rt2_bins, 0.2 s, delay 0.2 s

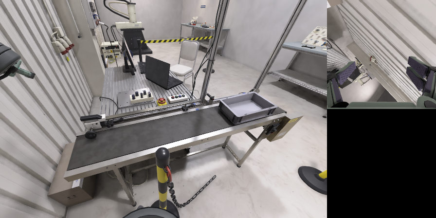R 760 399 442, 76 59 -29, -25 66 71, 120. Base. Camera 239 -21 580, 75 -19 -63, -25 -97 0

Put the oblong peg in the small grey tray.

0 136 106 167 180 113 105 0 128 128 128
